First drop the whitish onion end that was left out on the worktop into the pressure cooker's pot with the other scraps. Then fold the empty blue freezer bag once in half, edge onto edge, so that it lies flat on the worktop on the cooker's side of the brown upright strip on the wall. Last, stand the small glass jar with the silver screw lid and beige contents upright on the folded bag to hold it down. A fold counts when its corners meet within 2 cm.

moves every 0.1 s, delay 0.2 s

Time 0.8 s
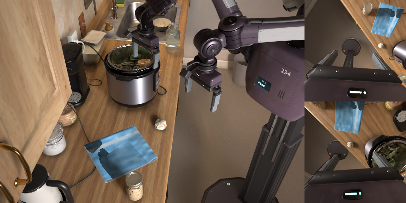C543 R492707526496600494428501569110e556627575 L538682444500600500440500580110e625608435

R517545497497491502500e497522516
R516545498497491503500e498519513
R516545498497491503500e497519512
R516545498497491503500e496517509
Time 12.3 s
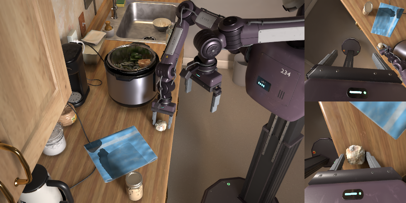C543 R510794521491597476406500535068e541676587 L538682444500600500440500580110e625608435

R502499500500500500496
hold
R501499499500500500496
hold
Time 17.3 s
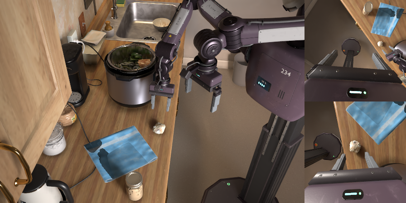C543 R508767519495598480401498516070e544662587 L538682444500600500440500580110e625608435

R504517492506483500500
R504517494506483500500
R503517495505484500500
R501523498504488501500
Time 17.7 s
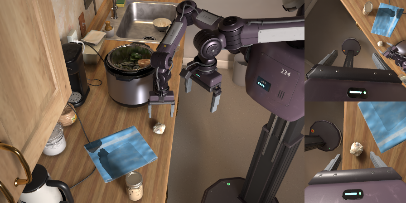C543 R509775515500599488401499489094e540684585 L538682444500600500440500580110e625608435

R499529501503493501500
R499528504
R498524504
R499520503
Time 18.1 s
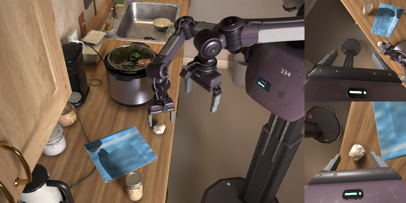C543 R508786515501600493404500473094e539696582 L538682444500600500440500580110e625608435

R501515501
R502508500
hold
hold
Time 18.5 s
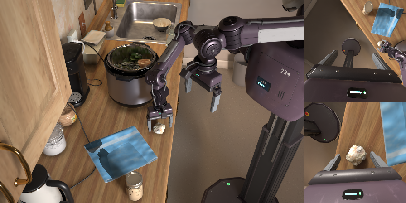C543 R508795516501600493404500473094e540699581 L538682444500600500440500580110e625608435

R501499500500500500495
hold
hold
hold
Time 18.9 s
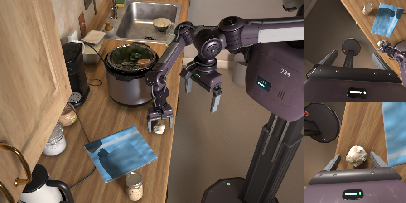C543 R508795516501600493404500473094e540699581 L538682444500600500440500580110e625608435

R501499500500500500495
hold
R502499499500500500495
hold
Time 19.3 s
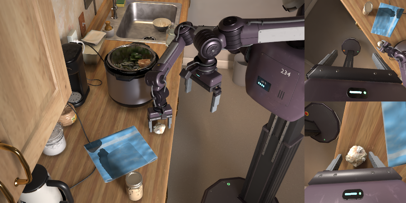C543 R508795516502600493404500473084e540699581 L538682444500600500440500580110e625608435

R502499500500500501495
hold
R501499500500500500495
R501499500
